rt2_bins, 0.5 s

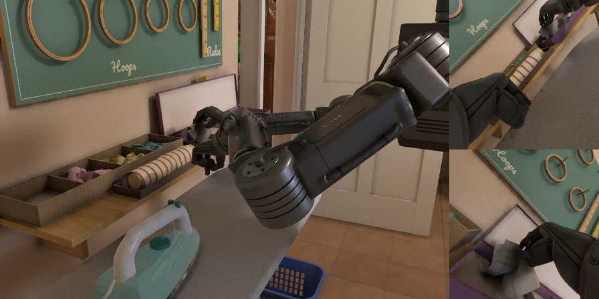R 765 -163 1044, 82 -1 -57, 57 -1 82, 0, tips 16 38 102, 19 50 105, 3 47 105, -11 43 102, -23 45 92. L 539 132 1011, 24 -7 -97, -93 25 -25, 0, tips 18 -37 67, 15 -41 105, 5 -37 63, -8 -34 55, -18 -32 50. Base. Camera 37 911 1366, 48 -82 -30, -87 -50 0

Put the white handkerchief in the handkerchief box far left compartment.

0 107 127 116 128 116 142 255 128 128 128 128 128 128 128 128 128 128 128 128 128 128 128 128 128 128 128 128 128 255 128 128 128 128 128 128 128 128 128 128 128 128 128 128 128 128 128 128
